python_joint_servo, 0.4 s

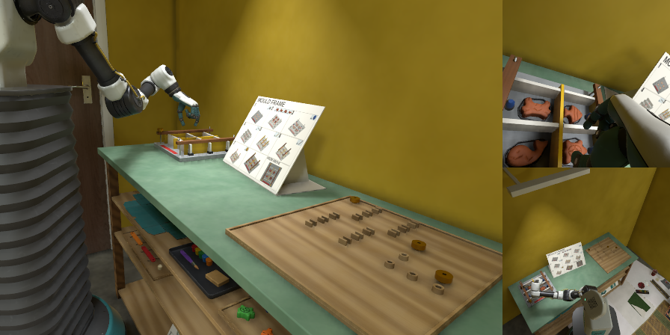R joints 27 18 78 -21 -98 77, 489 -460 911, 0 -1 -100, 4 -100 1, 22, tips 16 21 124, 15 73 125, 6 43 74, -10 40 66, -22 40 59. Torso joints 395. Base. Camera -963 -611 1126, 96 -8 -27, -7 -100 5
arm.servo_j([0.467, 0.318, 1.367, -0.358, -1.710, 1.337])
arm.gripper.move(0.022)
arm.move_thumb(0.016, 0.021, 0.124)
arm.move_index(0.015, 0.073, 0.125)
arm.move_middle(0.006, 0.043, 0.074)
arm.move_ring(-0.010, 0.040, 0.066)
arm.move_little(-0.022, 0.040, 0.059)
torso.move(0.395)
base.move(0.000, 0.000, 0.000)

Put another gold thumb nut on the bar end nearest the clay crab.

arm.servo_j([0.466, 0.318, 1.368, -0.357, -1.711, 1.337])
arm.gripper.move(0.023)
arm.move_index(0.015, 0.072, 0.125)
arm.move_middle(0.006, 0.044, 0.073)
arm.move_ring(-0.010, 0.040, 0.065)
arm.move_little(-0.021, 0.040, 0.060)
base.move(-0.054, -0.032, -0.038)
